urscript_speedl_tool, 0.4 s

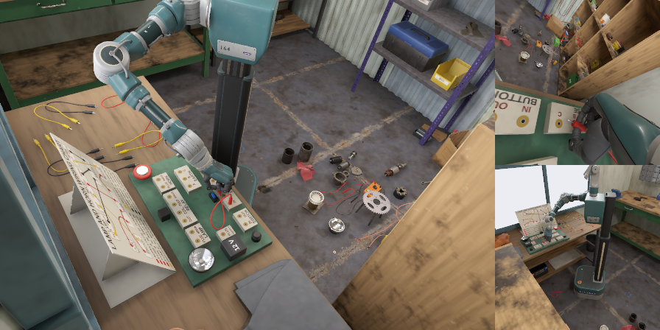R 38 974 751, 2 98 -18, 99 0 11, 3, tips 17 33 107, 18 58 108, 6 43 74, -10 40 66, -21 39 59. Base. Camera 1791, 10 74 67, 99 -14 0

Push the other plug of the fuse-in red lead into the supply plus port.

speedl(in_tool([0.000, 0.000, 0.000, 0.00, 0.00, 0.00]), a=5)
rq_move(255)
set_thumb([0.000, 0.013, -0.005])
set_index([0.001, -0.011, -0.006])
set_middle([0.000, 0.000, -0.012])
set_ring([0.000, 0.000, -0.012])
set_little([0.002, 0.001, -0.009])
set_base([0.000, 0.000, 0.000])
